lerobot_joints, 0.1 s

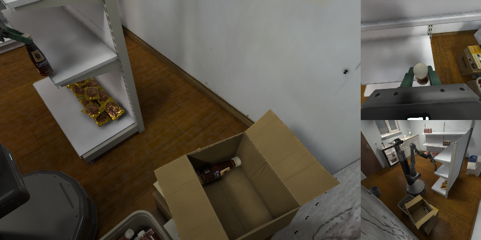R joints -59 22 108 -61 43 103, 444 321 865, 69 0 -72, 0 -100 1, 35. Torso joints 255. Camera 398 -643 1328, 40 46 -79, 75 -66 0
{"j1.pos": -59.0, "j2.pos": 21.7, "j3.pos": 108.3, "j4.pos": -61.1, "j5.pos": 42.7, "j6.pos": 103.4, "grip.pos": 32, "t1.pos": 255.0}

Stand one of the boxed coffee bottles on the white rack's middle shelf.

{"j1.pos": -54.2, "j2.pos": 24.7, "j3.pos": 104.7, "j4.pos": -61.9, "j5.pos": 39.8, "j6.pos": 100.3, "grip.pos": 0, "t1.pos": 255.1}
